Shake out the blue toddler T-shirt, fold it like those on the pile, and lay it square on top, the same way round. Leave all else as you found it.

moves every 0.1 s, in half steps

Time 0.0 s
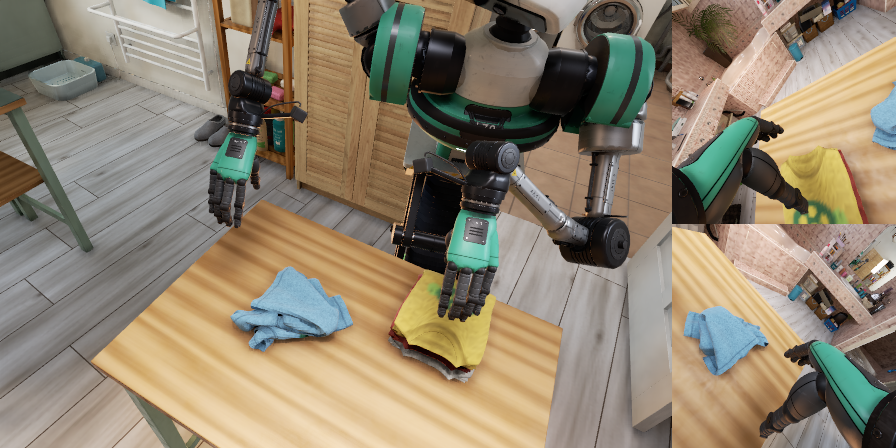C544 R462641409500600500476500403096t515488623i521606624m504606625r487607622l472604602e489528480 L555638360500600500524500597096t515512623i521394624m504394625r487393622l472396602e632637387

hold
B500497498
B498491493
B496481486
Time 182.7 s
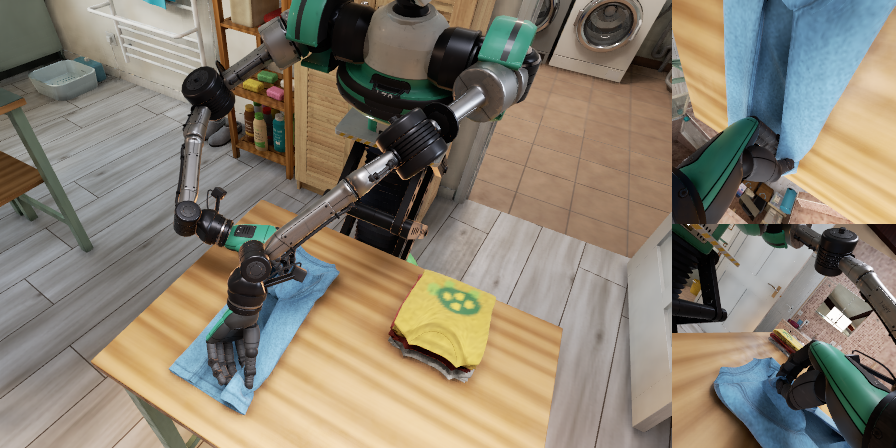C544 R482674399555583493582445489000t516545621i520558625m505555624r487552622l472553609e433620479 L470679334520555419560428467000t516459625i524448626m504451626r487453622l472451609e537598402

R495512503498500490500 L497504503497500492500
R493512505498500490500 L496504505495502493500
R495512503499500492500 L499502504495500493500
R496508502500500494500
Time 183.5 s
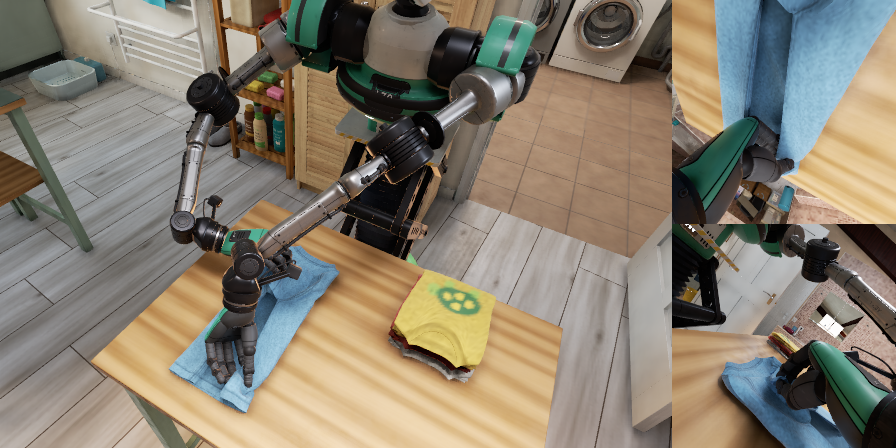C544 R481677399561579492578438489000t516545621i520558625m505555624r487552622l472553609e435623479 L470679334523551417556423469000t516459625i524448626m504451626r487453622l472451609e535605408

hold
hold
hold
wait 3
R502498501t501512495i500486496m500496499l500501500 L503498500t502476489i496515494m500506496r500499500l500499500
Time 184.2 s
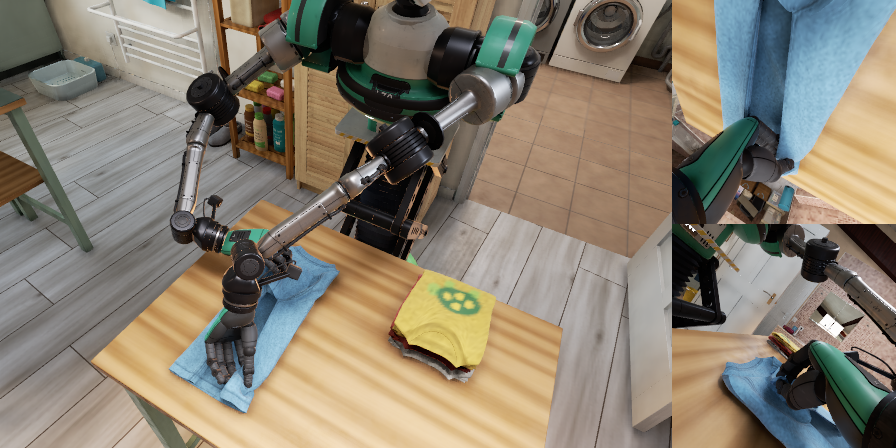C544 R481677399561579492578438489000t516545621i520558625m505555624r487552622l472553609e435623479 L470680334523551417556423469000t516459625i524448626m504451626r487452622l472451609e534605408

R503494500t500502500i500493498m499500500r500504500l500504500 L506496500500502503500t500486495i497508497m500502498r500497500l500497500
R506492500t499490503i500501500m500506501r500509500l500507500 L507492498500502506500t499502499i498497499m500493499r500490500l499491500
R507492498t499490503m500505501r500507500l500507500 L508492499t499499500i498499500m501497500r500496500l499495500
R506494500t499483503i500508500m500510501r500509500l500510500 L507494501502502504500t500505500i498492500m501492500r500492500l501494500e517476475
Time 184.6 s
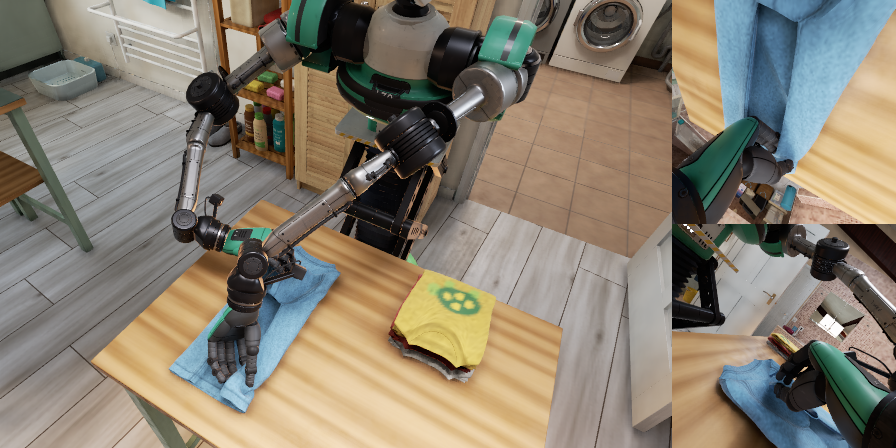C544 R482676399561579492578438489007t515537624i521559625m504559625r487559622l472560609e435623479 L471678334521551417558425468000t515460624i522446626m504446625r487446622l471444609e537597402

R504492501t500493501i500503500m500502500r500502500l500504500 L506492500502502504500t500503500i498496498m500497500r500498500l501497500e518480476
R504492501t500493500i500506500m500506500r500507500l501507500 L504492498500502506500t500509500i498491498m500493500r500493500l501493500e517480478
R503492500t500494500i500507500m500506500r500508500l501507500 L504494501t500510500i500491499m500491500r500491500l499490500e515482486
R494496500t500494500 L498496509500502503500i500493501m500492500l500491500e508490491
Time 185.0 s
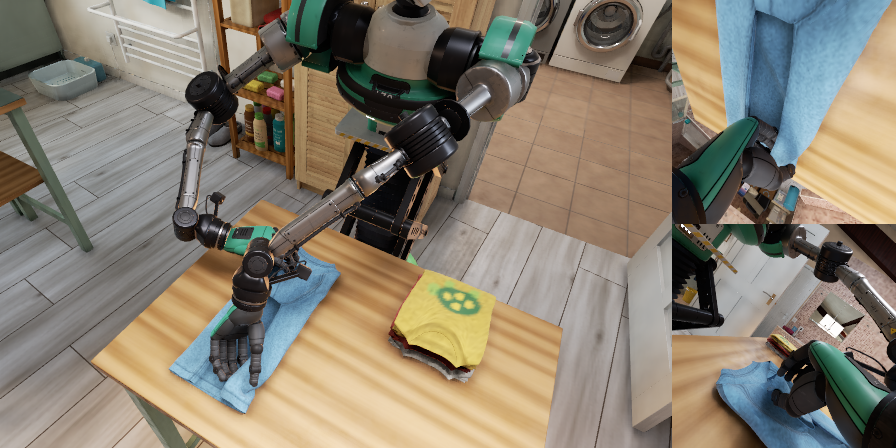C544 R483674399561579492578438489025t515527625i521567626m504567625r487568622l473569609e434623479 L472677334518552417559427467017t515469625i520436625m504437625r487438622l472436609e540593398

R487496502i500504500l500504500 L491496513502502504500i501497501e504494495
R486498504 L486498519502502504500t500501500e501498498
R486496501 L481496518499502504500e499500502
R487498502 L481498518499502504500e497504503
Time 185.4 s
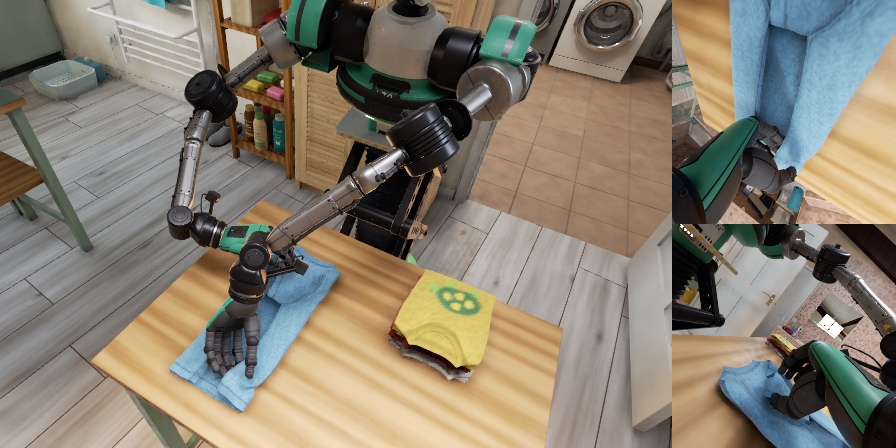C544 R480674400561579492578438489030t515525625i521569626m504569625r487570622l473572609e434622480 L468677338515553416561429466022t515472625i521435625m504434625r487434622l473432609e541592397

R486498504 L483498517502502504500e497504503
R486498504 L483498517502502504500e499502502
R488496505502502501500 L486496517502502504500e501500498
R489486506502510507500 L491484516505500510500e516486482
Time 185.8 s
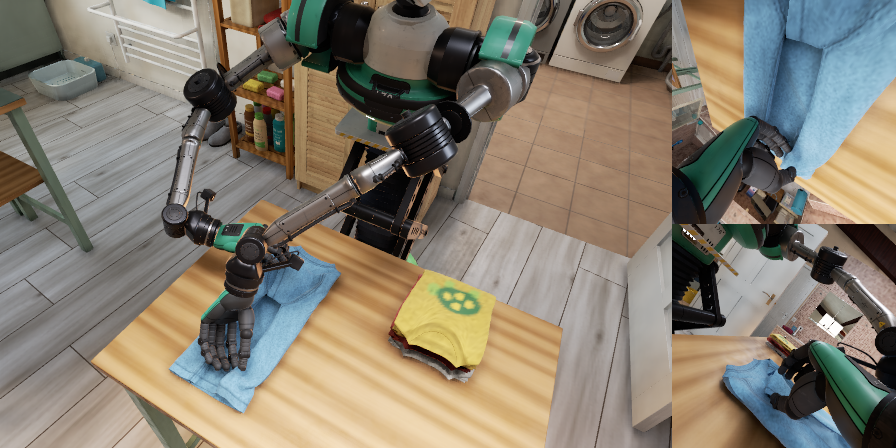C544 R477673401561579491578439488030t515525625i521569626m504569625r487570622l473572609e433622480 L465676342513554417563431464022t515472625i521435625m504434625r487434622l473432609e540593398

R492472509502518513500 L501468511511496515500e534472466
R492468512503524515500 L507464514517496517500e545472460
R492466512505524515500 L507464514517496517500e546478463
R492468512504524514500 L505464515517496517500e549484465
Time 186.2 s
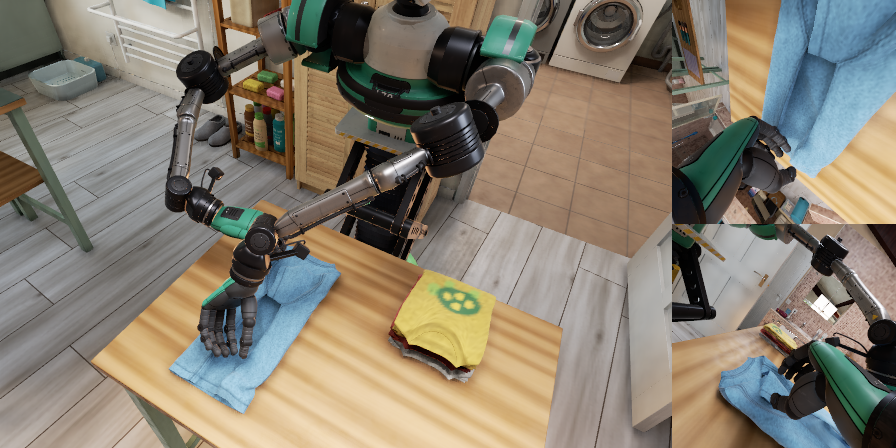C544 R475667402549586485581448474030t515525625i521569626m504569625r487570622l473572609e427616491 L465670345508564423572443460022t515472625i521435625m504434625r487434622l473432609e548587390

R494472510504522514500 L504466514515496516500e545490470
R496482507502516510500 L503476508e531496482
hold
L502500501500500500500
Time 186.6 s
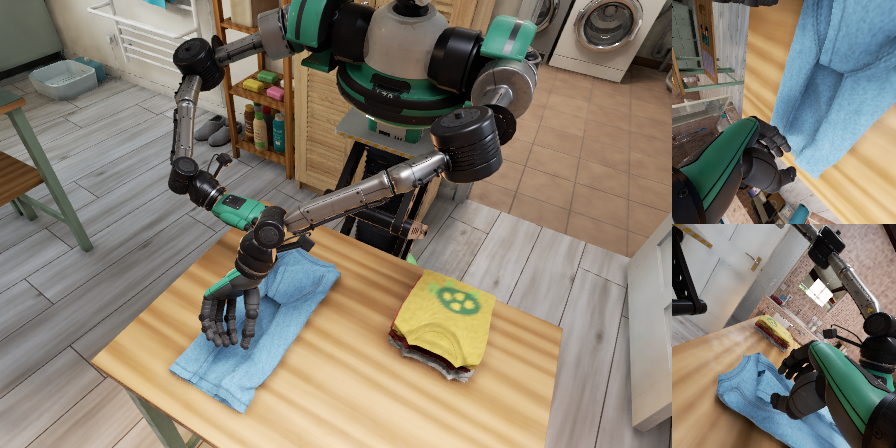C544 R474664403543588481581453465030t515525625i521569626m504569625r487570622l473572609e425611497 L466666346505568427575450458022t515472625i521435625m504434625r487434622l473432609e555586386

R500500500
hold
Rt500499500m500501500l500501500 L503500503503498503500t500501500i500499500m500499500r500498500l500499500
R502500507502508501500 L523496520511494509500
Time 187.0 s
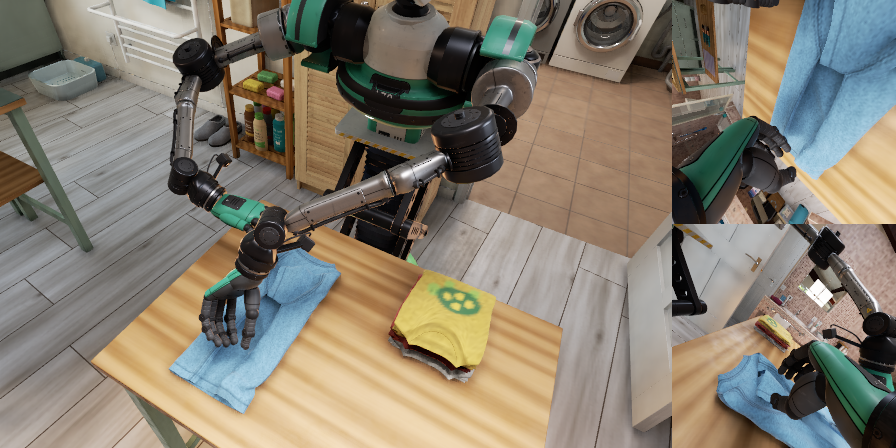C544 R474664403543588481581453465030t515524625i521569626m504569625r487570622l473572609e425611497 L466666347505569428576451458022t515472625i521434625m504434625r487434622l473432609e555586386

R501502514503518505500i500501500r500501500 L545492539520488517500t500502500i500498500m500498500r500498500l500498500e573490465
R501504520505524507500 L562486548525484519500t500502500i500498500l500498500e595492461
R503504521503526505500t500499500m500501500l500501500 L563484549527482521500t500502500i500498500m500498500r500499500l500498500e594492468
R503504521503524505500i500501500 L560484547529484522500t500502500i500498500m500498500r500498500l500498500e588494475
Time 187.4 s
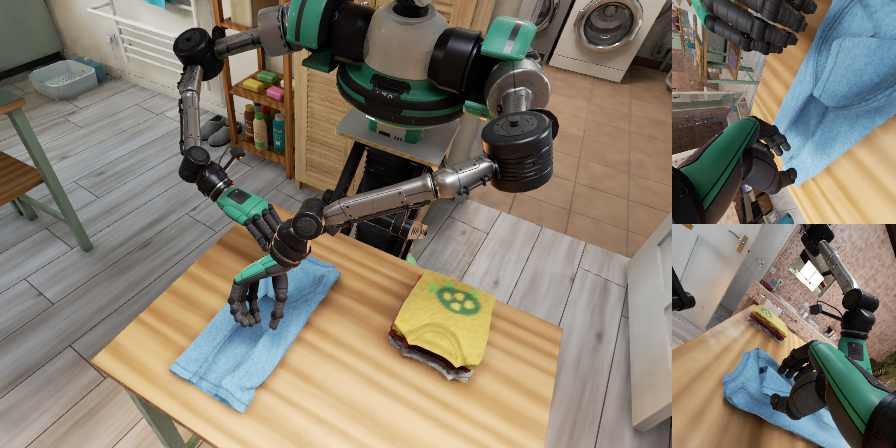C544 R474665407536591477576457451032t515524625i521570626m504570625r487571622l473573609e423608504 L478664357501581441586470460027t515474625i521432625m504432625r487432622l473430609e572584379

R500504518503524505500t500499500m500501500r500501500l500501500 L557488547529484522500t500502500i500498500l500498500e587498482
R500506518505524507500t500499500i500501500m500501500l500501500 L557492550528484519500t500503500i500498500m500498500r500497500l500498500e591510489
R500508518505524507500t500499500i500501500m500501500r500501500l500501500 L558494553528482519500i500498500l500498500e595532495
R503508518503522505500t500499500l500501500 L556500551528480519500m500498500l500498500e594554502
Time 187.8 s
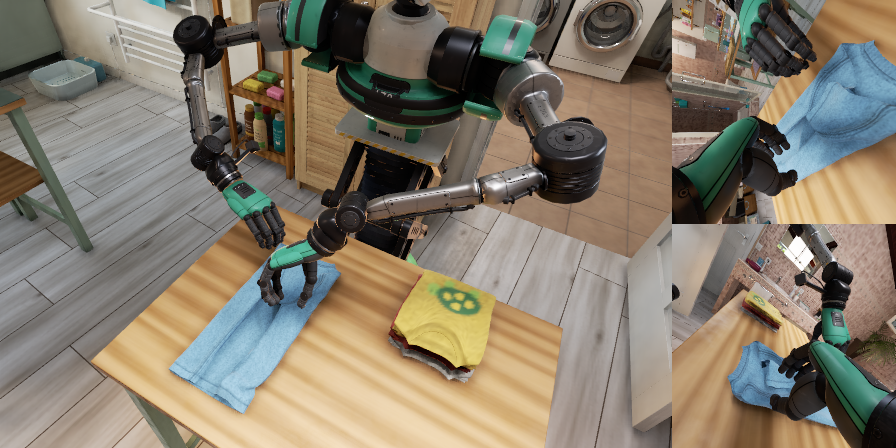C544 R474667411528593475568463437034t515523625i521571626m504571625r487572622l473574609e423603511 L489662368494590458594491467032t515477625i521430625m504430625r487429622l473427609e591586377

R504510517505520504500t500498500i500501500m500501500r500501500l500501500 L553510551528478516500t500502500i500498500m500498500r500498500l500498500e598594516
R503508515505520504500l500501500 L552514547527478515500e596626536
R501508517506518505500i500501500m500501500r500501500l500501500 L553518543527476515500l500499500e592636556
R501508517506518505500i500501500m500501500r500501500l500501500 L554518542527476515500t501502500i500499500m500499500l500499500e585628573
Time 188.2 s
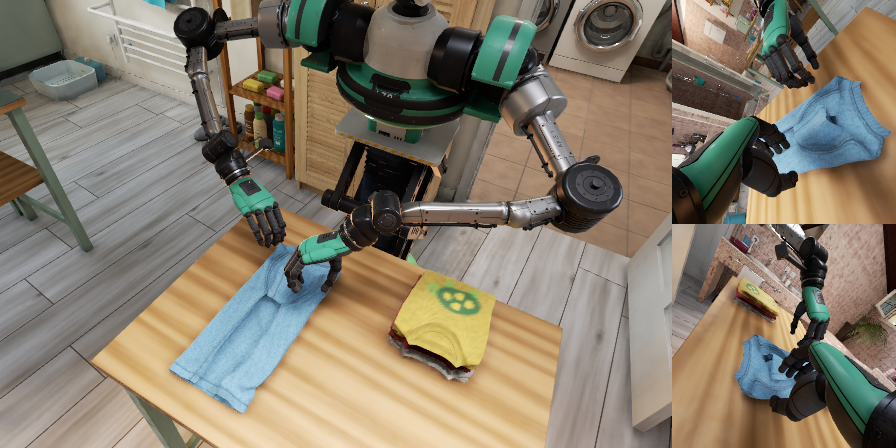C544 R474669414521594475560467427036t515521625i521572626m504572626r487573622l472575609e422600515 L499665378488596474598508482035t514478625i521428625m504428625r487427622l473426609e610608383

R501508517505520504500t500499500i500502500m500501500r500501500l500502500 L553518543525476517500i500498500m500499500r500499500l500498500e577614585
R503508515505520504500m500501500r500501500 L553520543525476517500m500498500e569602597
R503510515506518502500t500499500m500501500r500501500 L552520547527476515500t500502500r500498500l500498500e563588605
R503508515507518504500t500499500m500501500r500501500 L555520550527476515500i500499500e559572612
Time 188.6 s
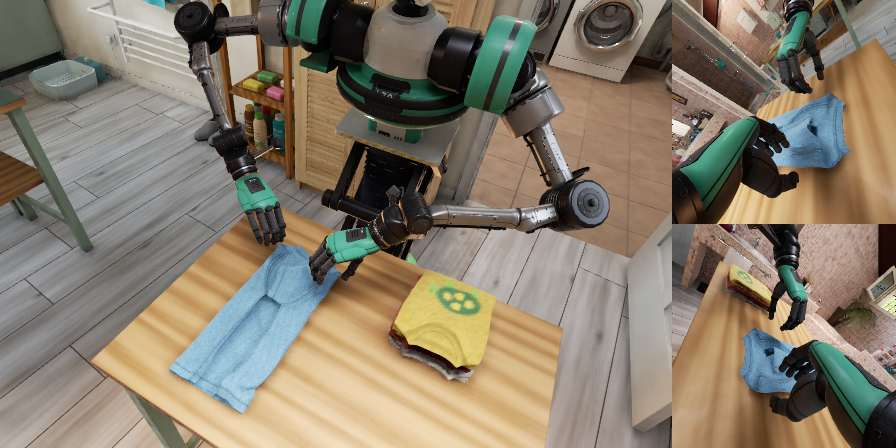C544 R474671417516596476550471418039t515520625i521574626m504574626r487574622l472576609e423598518 L509668388479597489598521501038t515480624i521426625m504426625r487426622l473424609e624629402

R503508515506520505500 L553520549525478514500m500499500e558552611
R502504510 L538516533518484510500e537530577
R500500503500506500500
hold
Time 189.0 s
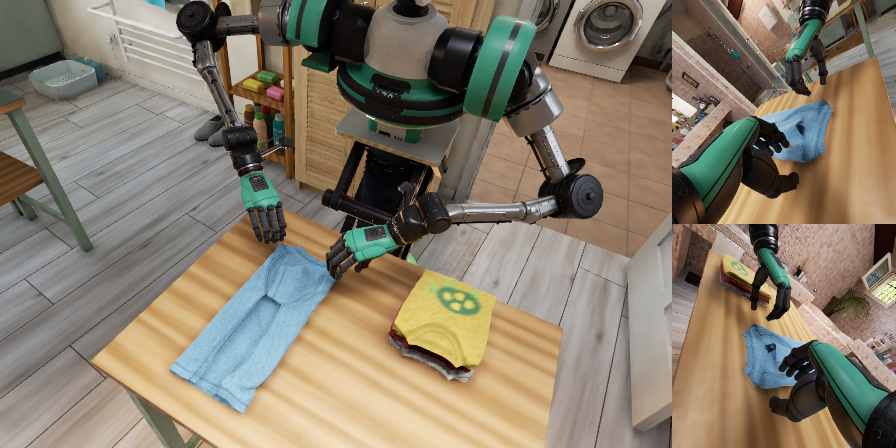C544 R474671419512596476544474414039t514520625i521574626m504574626r487574622l472576609e423598520 L516671394474596497596526513040t515481625i521426625m504426625r487425622l473423609e633636418

hold
R500500500
hold
hold
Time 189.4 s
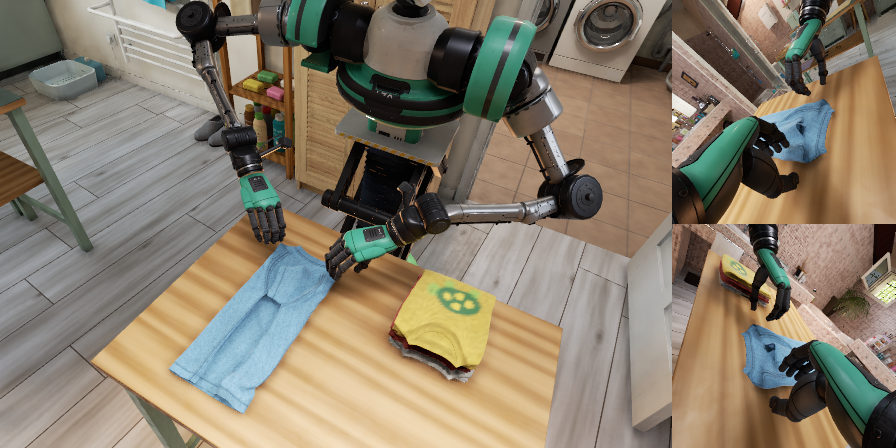C544 R474672419512596477544474414039t514520625i521574626m504574626r487574622l472576609e423598520 L515671394474597497596526512040t515481624i521426625m504426625r487425622l473423609e632636418

R500500500 L499498504500502500500
L495494509500506503500
L490490515502510507500
L486486519502514510500
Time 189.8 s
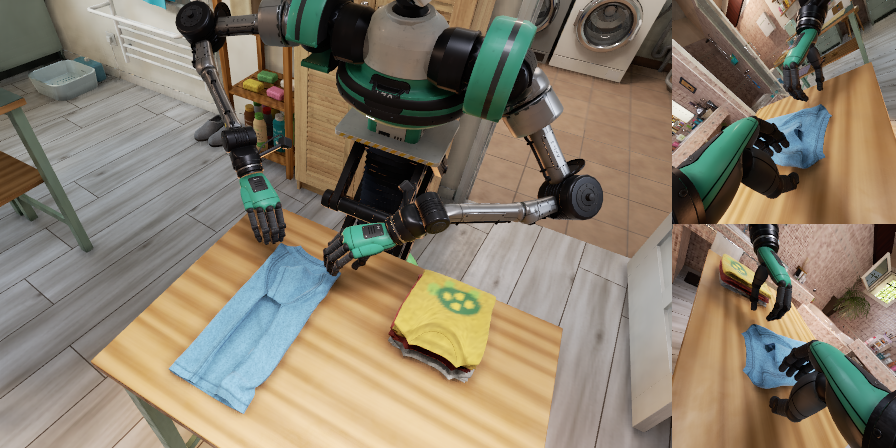C544 R474672419512596477544474414039t514520625i521574626m504574626r487574622l472576609e423598520 L514670396471596499595529508040t515481624i521426625m504425625r487425622l473423609e632636417

L483482525502516513500
L481474531503518518500
L478468534503520521500
L477462533502522525500
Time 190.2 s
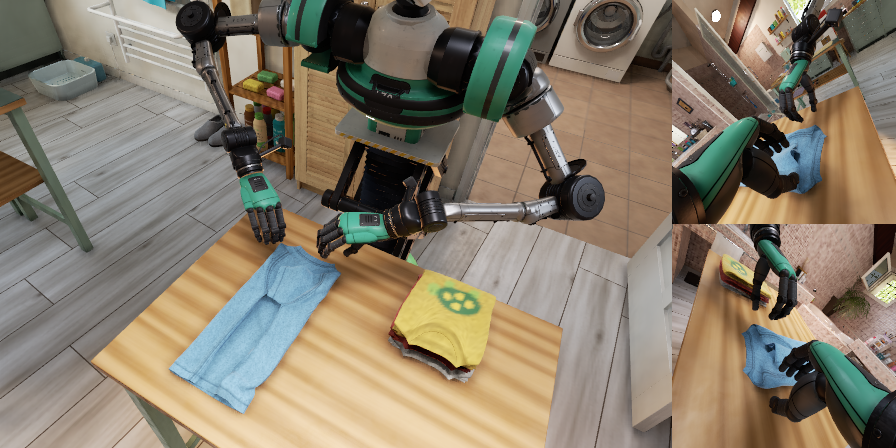C544 R474672419512596477544474414039t514520625i521574626m504574626r487574622l472576609e423598520 L509664403459591505591541496040t515481625i521426625m504425625r487425622l473423609e632635416

L475456532504520530500e501490487
L475452529504518532500e500486484
L476446524504514532500e500488484
L476442519502510534500e499490486
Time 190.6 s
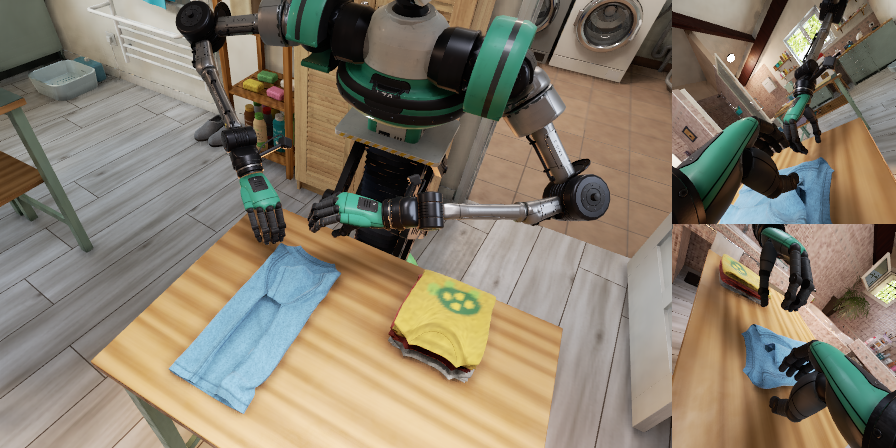C544 R474672419512596477544474414039t514520625i521574626m504574626r487574622l472576609e423598520 L503653409441580512579560486040t515481625i521426625m504425625r487425622l473423609e632633413

L478442510504504535500e499490486
L480444499502498534500e501488487
L481448489502492531500e501488487
L483452477503486527500e499488486
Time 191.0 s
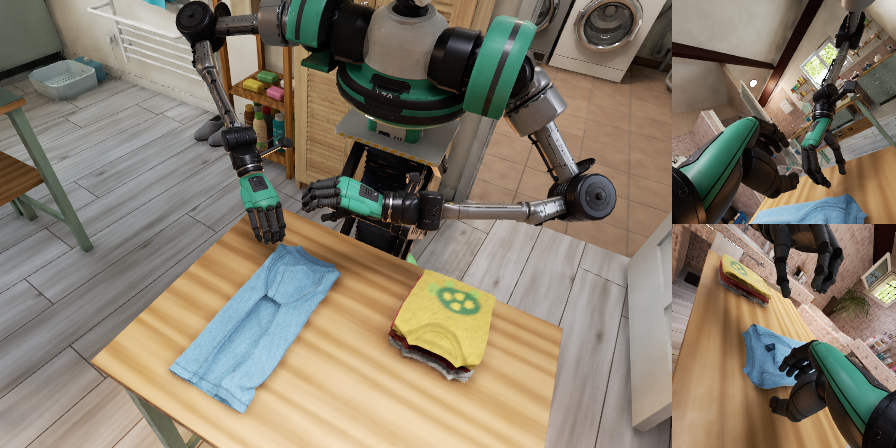C544 R474672419512596476544474414039t514520625i521574626m504574626r487574622l472576609e423598520 L498641408424564511563577489040t515481625i521426625m504425625r487425622l473423609e632630410

L486464467504480520500e501488487
L490476460504476514500e501488487
L494488455502474507500e502486489
L497504452503472497500
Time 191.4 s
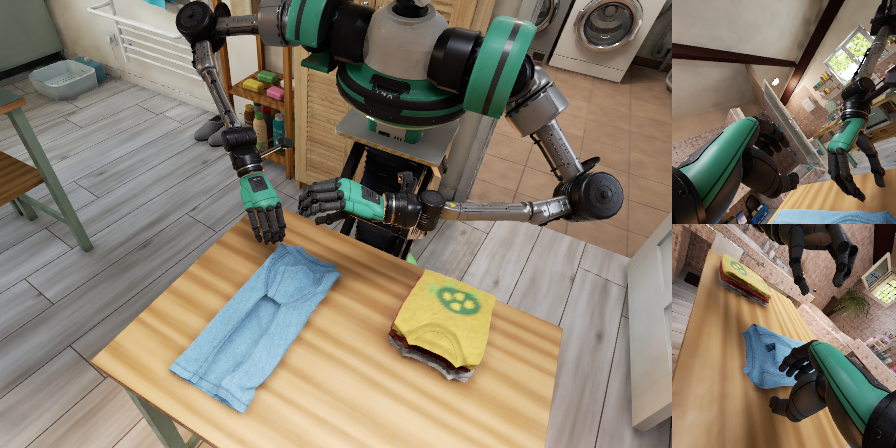C544 R474672419512596477544474414039t514520625i521574626m504574626r487574622l472576609e423598520 L497637398419558499558581501040t515481625i521426625m504425625r487425622l473423609e633627407

L501518453504472490500e502486489
L507530456503474484500e502488491
L513542461503478476500e502486491
L518550468502482470500e504484490
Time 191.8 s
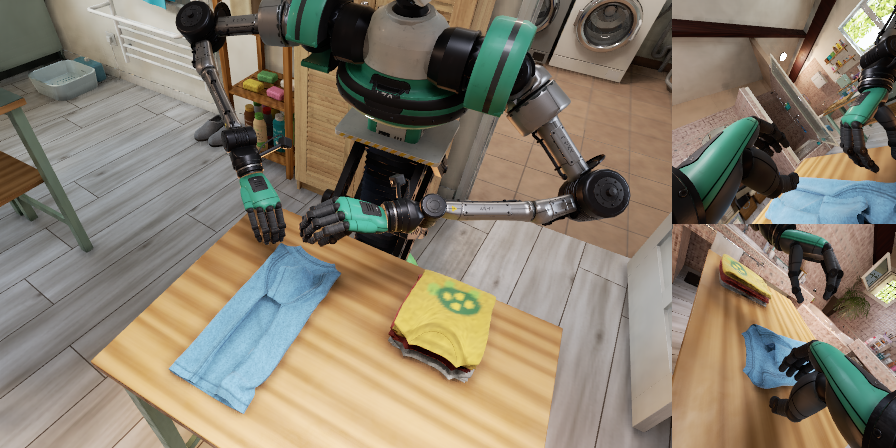C544 R474672419512596477544474414039t514520625i521574626m504574626r487574622l472576609e423598520 L498644389428568487567573514040t515481625i521426625m504425625r487425622l473423609e633624405

L521556479503488469500e502486491
L525560490503492466500e502486491
L528556495503496466500e502486491
L530554505506500466500e502486491
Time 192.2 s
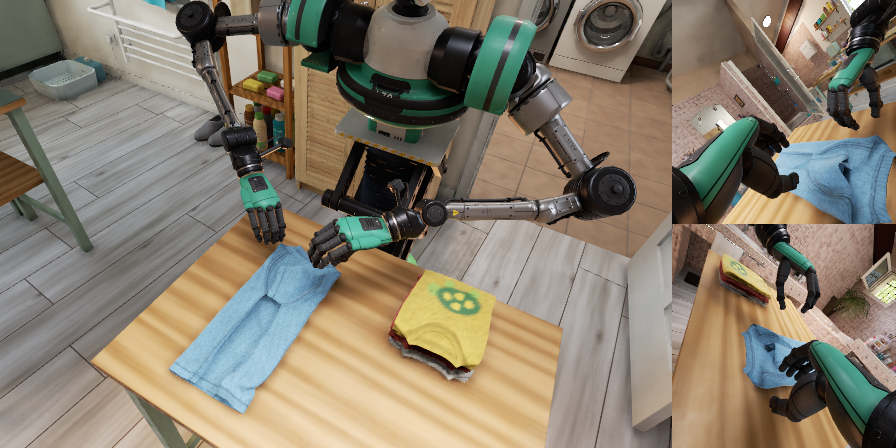C544 R474672419512596477544474414039t514520625i521574626m504574626r487574622l472576609e423598520 L505657387447584486581555519040t515481625i521426625m504425625r487425622l473423609e634621403

L531550511505504467500e502488491
L529544515505508470500e502488494
L528538516505510473500e502490494
L527532518507508477500e501492496
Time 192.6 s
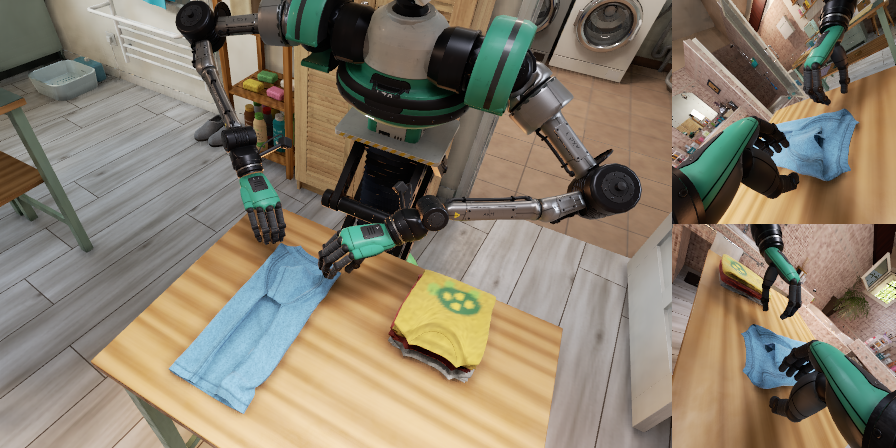C544 R474672419512596476544474414039t514520625i521574626m504574626r487574622l472576609e423598520 L511666390465593492592536516040t515481625i521426625m504425625r487425622l473423609e634619402

L522526517506508481500e501494496
L518518513505508485500e501494496
L514514512504506490500e501496498
L509510508502504494500
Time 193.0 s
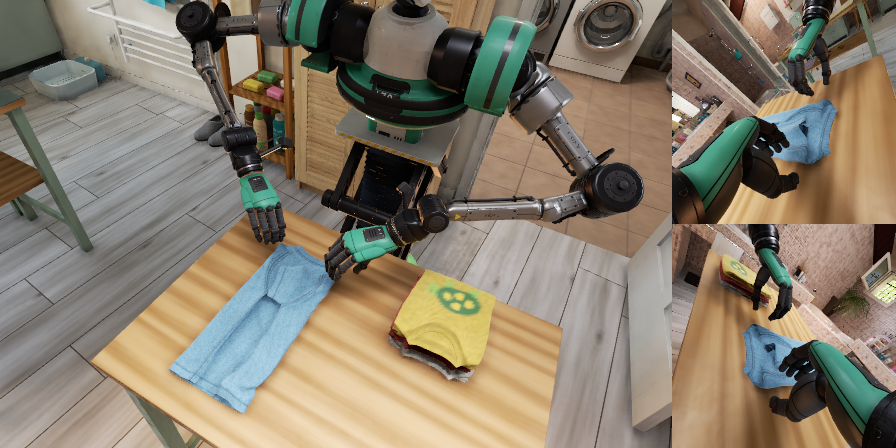C544 R474672419512596477544474414039t514520625i521574626m504574626r487574622l472576609e423598520 L515670393474596496595527513040t515481625i521426625m504425625r487425622l473423609e634618402

L505502504
hold
hold
R501500498 L497502500501500498500
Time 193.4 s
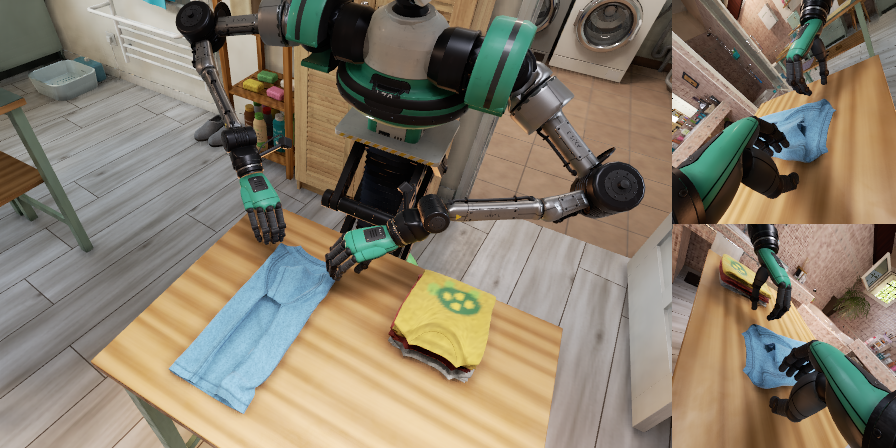C544 R474672419512596477544474414039t514520625i521574626m504574626r487574622l472576609e423598520 L515671393474596497596526512040t515481625i521426625m504425625r487425622l473423609e635618401

R504508493502500501500 L486510501
R509516487 L475518502500500497500
R512522484502500501500 L466522505500500497500
R512524486502500501500 L468522507500500497500
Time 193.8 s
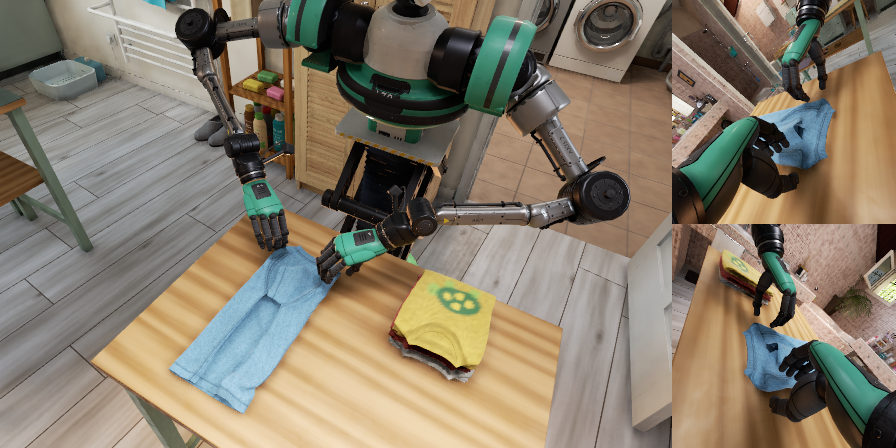C544 R476675416511597478544475414039t514520625i521574626m504574626r487574622l472576609e423601517 L510674394476597497596524513040t515481625i521426625m504425625r487425622l473423609e630622401

R508520491502500501500 L479520506
R503516497 L492516503
R500514500 L499514502500500500500
R500514500 L500514500
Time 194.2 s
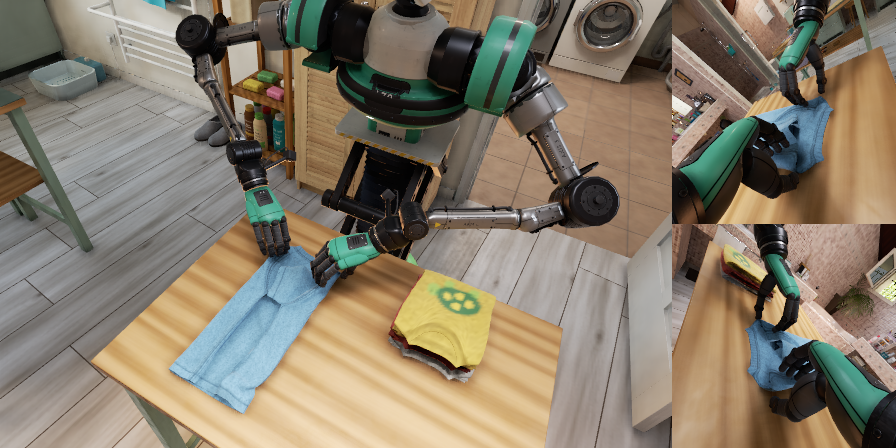C544 R477679416511597478544475414039t514520625i521574626m504574626r487574622l472576609e423604514 L508678395477597497596524512040t515481625i521426625m504425625r487425622l473423609e627626401

R500514500 L500514500
R500514500 L500516500
hold
hold
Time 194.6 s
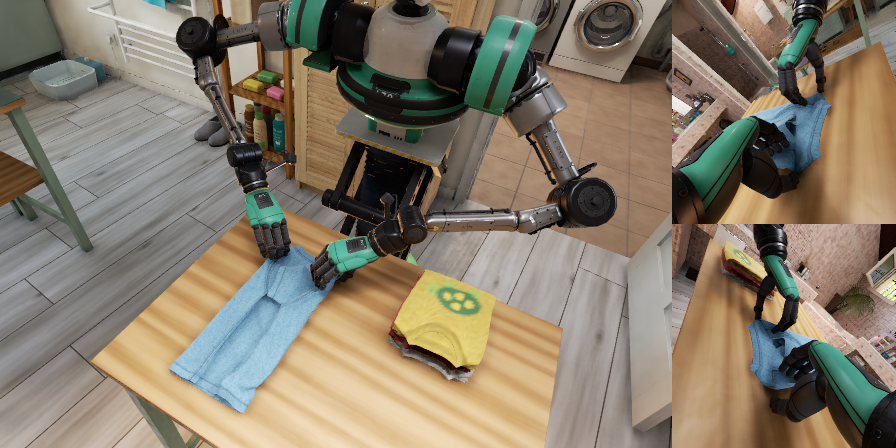C544 R477680416511597478544476414039t514520624i521574626m504574626r487574622l472576609e423605514 L508680395477597497596524512040t515481624i521426625m504425625r487425622l473423609e626627401

Rt501499500
hold
Rt501498500
hold
Rt501501501i500498500m500498500r500498500l500498500 Lt500498500i500502500m500503500r500502500l500502500
R500504500498500499500t501504500i500497500r500493500l500493500 L500500497500500503500t501491498i499504499m500502499r500506500l500506500
R500504500497500497500t501511498i500493499m500496499 L498502499t501483497i499509499m500504499
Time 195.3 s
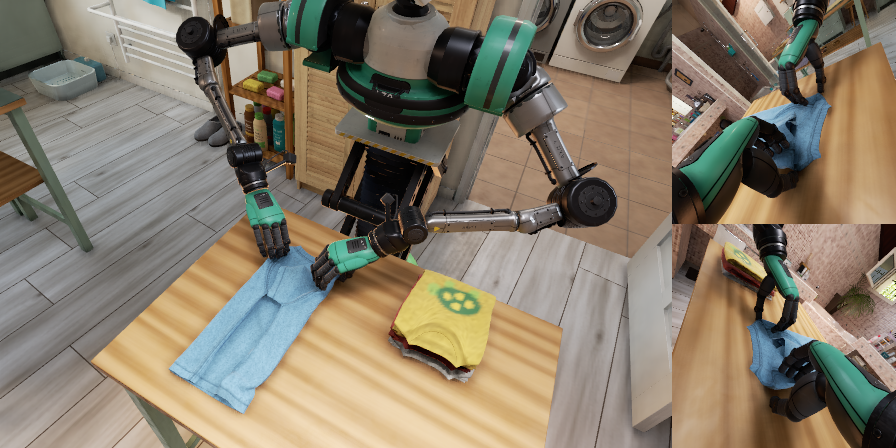C544 R477680416511597478544475414036t515521624i521572626m504572626r487571622l472572609e423605514 L508680395476597497596525512033t515476624i521429625m504428625r487429622l473427609e627626402

R500504500494500498500t502520495i500489497m500494498r500494500l500494500 L500502500499500504500t502475493i499513497m500506498r500505500l500505500
R501504498494500498500t502520495i500489497m500494498r500497500l500497500 L500502500499500504500t502479494i500512498m500507499r500503500l500503500
R500500500494500498500t502516496i500491498m500494499r500497500l500497500 L501500498500500506500t501485495i500509498m500507499r500505500l500504500
Rt501512496i500493498m500494499r500497500l500497500 L498500499500500506500i500506499m500506499r500505500l500505500
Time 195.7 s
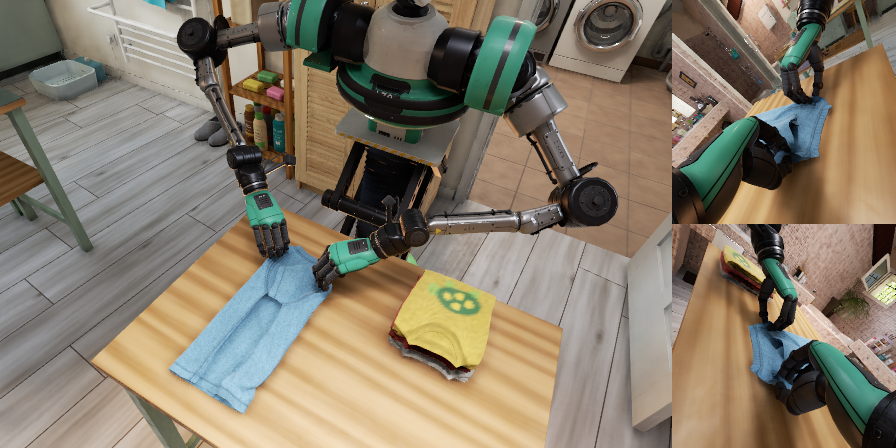C544 R477681415513596474544471415005t517542619i521560623m504565624r487566622l472568609e424605515 L508681394473596497595528512003t517455619i521439623m504435624r487434622l473432609e627627402

R500500500496500499500t501509497i500494499m500494499r500496500l500496500 L500500500499500504500t500494498i500507498m500505499r500505500l500505500
R501500498495500496500t501508498i500493499r500496500l500496500 L500500500499500504500t500493498i500508498m500505500r500504500l500505500
R501500498495500496500t501508498m500496500r500496500l500496500 L501500498499500504500t500492498i500508498m500504500r500504500
R500500500496500499500t501509497i499492498m500496500r500496500l500496500 L500500500500500506500t500491497i500509497m500504499l500503500
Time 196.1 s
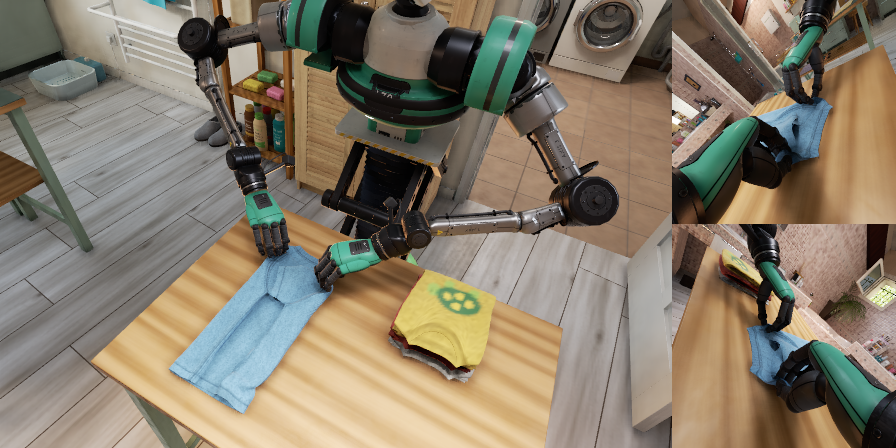C544 R477681415515595472543468416001t517544620i521559624m504561623r487561622l472563609e424606515 L508681394469595496594531512001t517455620i521439624m504439624r487439622l473437609e628627403

R502500501496500499500t501510496i499490497m500495499r500496500l500496500 L500502500500500506500t500490496i499510497m500504499r500503500l500503500
R500500500494500498500t501511496i499489497m500495499r500496500 L500502500499500504500i499511497m500505499r500503499l500503500
Rt501511495l500497500 L500500500499500504500
R500500500497500497500t501512495i500488496m501495499r500497499 L500500500499500504500t501489495i500512496r500502500l500502500
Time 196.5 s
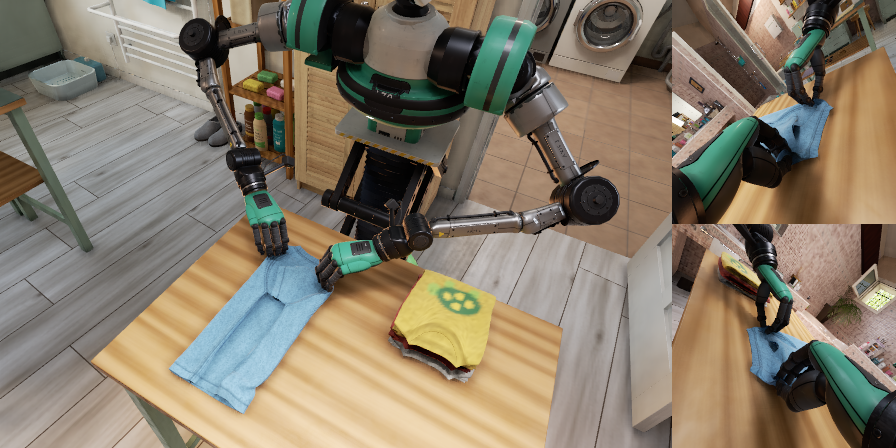C544 R477681415516594469543465417000t516544621i521559625m504558624r487557622l472559609e424606516 L508681394466594496593534512000t517455620i520440625m504441624r487442621l472440609e629627404

R501500498497500497500t501513495l500498500 L500500500500500506500t501488495i500513496m501505498r500502500l500502500
R501500498495500496500 L500500500499500504500
Rt501514494i499487496m500495498r500499500l501498500 L500500500499500504500
Rt501514494m500494498r500498500 Lt500487494m500505498r500501500l500501500
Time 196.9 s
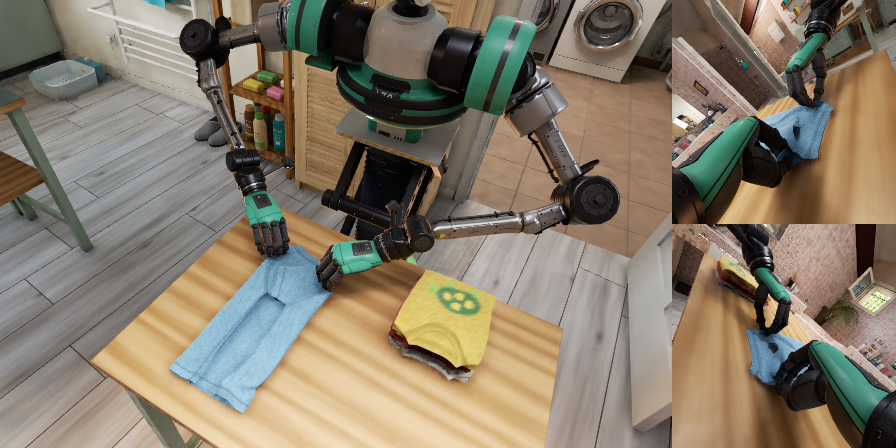C544 R477681415518593467542462418000t517544621i522559625m504558624r487555621l472557609e424607517 L508681394463593496592537512000t517455620i521440625m504441624r487444622l472442609e630627404

Li499513495r500501500
Rt501515493i499486495m500494498l500499500
Rt501516493r500499500l500498500 Lr500501500
R500500500i499486495r500499500 Li500514495
Lt501486494
Ri498485495m501494498r500499500
Lm500505498l500501500
R498496499500502500500r500499500 L500494500r500501500
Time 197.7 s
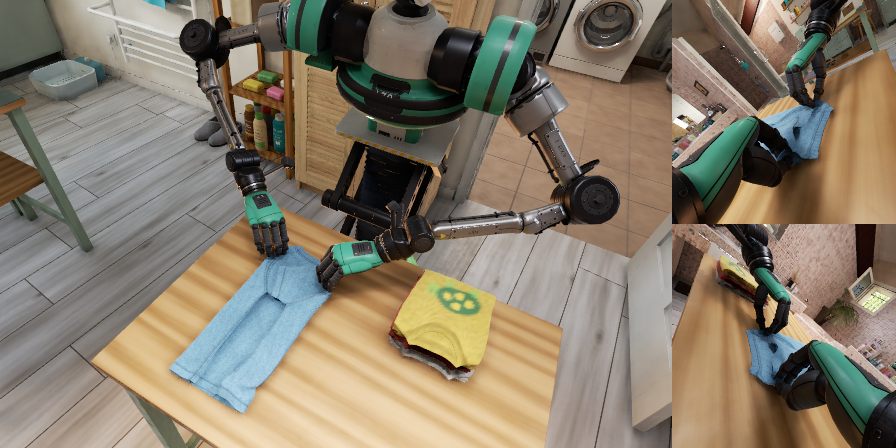C544 R477681415518593467542462418000t517543622i521558626m505556625r487553621l473554609e424607517 L508681394463593496592537512000t517455621i521440625m504442624r487445622l472443609e630627405

R497488497502504501500t501518492i499484494m500494497r500499500l500499500 L500486497500496497500m500506498
R497482497502506501500 L500480494500494497500
R498478496502506501500m500494497r500499500 L500480494500494497500
R498480499502506501500 L498478496501494498500i499515495
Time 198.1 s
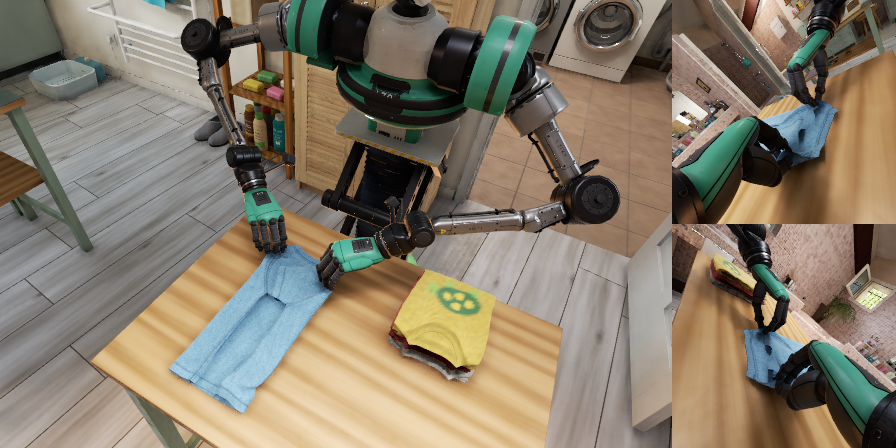C544 R477678414516593467540463416000t516543622i520558626m504556625r487552621l473553609e425607518 L508678393465593495592536515000t517455621i521440625m504442625r487446622l472444609e630627405

R498478499502506501500 L500478497500494497500
R497478500503506503500 L500476497500494497500t501485494
R498478499503506503500 L500476497500494497500r500501500l500501500
R498482499502504501500 L498482496501494498500
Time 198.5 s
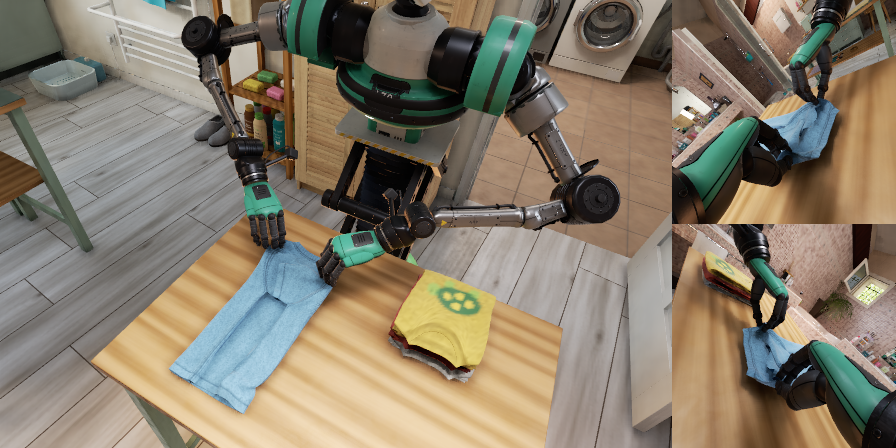C544 R476674414513594468537465414000t516543622i520558626m504556625r487551621l473553609e425606520 L508673393467594493592534519000t517455621i521440626m504442625r487446622l472444609e630627405

L498490499t501484493i499516494m501506498
Lm501507498r500501500l500501500
hold
Li500517494r500501500l500501500
Lm500507497
Lr500501500
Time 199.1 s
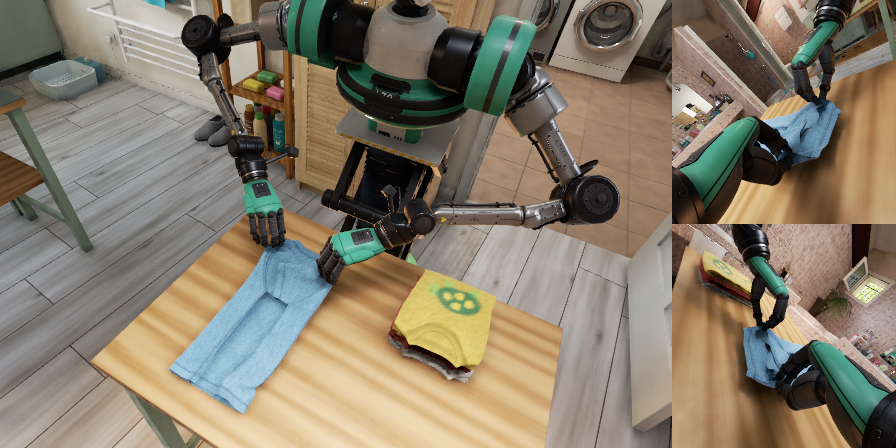C544 R476673414513594468536466413000t516543622i520558626m504556625r487551621l473553609e425606520 L507672392467594493592534520000t518455622i522440626m504443625r487447622l472446609e630627405

Ll500501500
Lt500483493
R500492497500504500500 L498492499500498500500
R496472489503510500500 L497474492500492497500t500483492
R491454479506516502500 L494454482500484494500i498518494m501508497r500501500
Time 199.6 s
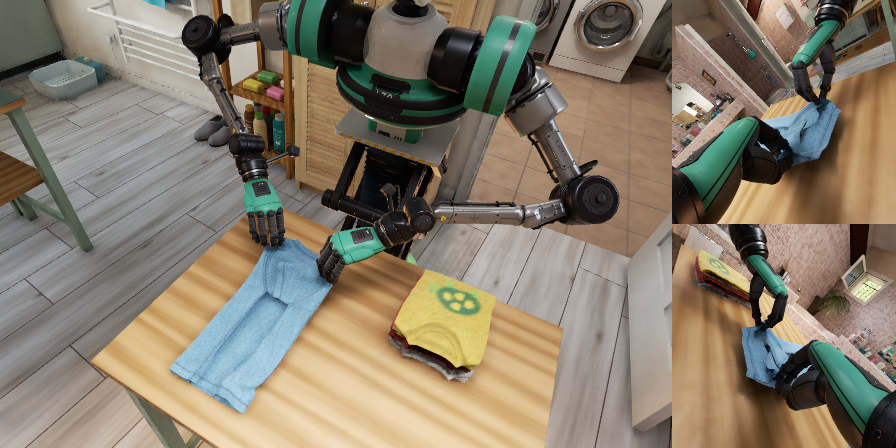C544 R476671413512594468533466412000t516543622i520558626m504556625r487551621l473553609e425606520 L507670392468594493592533522000t518455622i522440626m504443626r487448622l472447609e629628405

R488446471506518502500 L490446475501480493500t500483492
R485448468506520502500 L488450471502480494500m501508496l500501500
R482452466507520501500 L482454469502480494500t501481491i499518493r500501500
R480456465507520501500m500494497 L479458466502480494500m500508496
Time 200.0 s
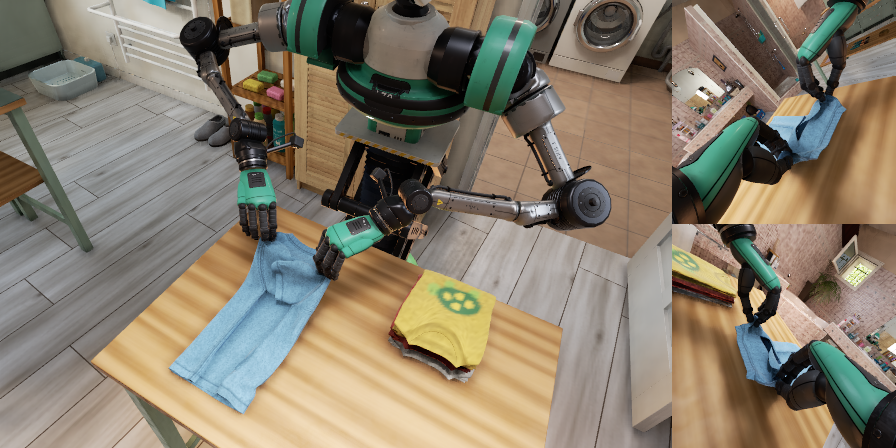C544 R473660407507596472521471407000t516543622i520558626m504556625r487551621l473553609e424606517 L505660386473596490589529535000t517455622i521441627m504444626r487449622l472447609e624629402

R476460458506520502500 L478460465502480494500
R474462454506522502500e497512455 L476464461502478494500
R472466447507524501500l500499500 L472466452504476493500
R472468444507524501500r500499500 L471468445504476493500
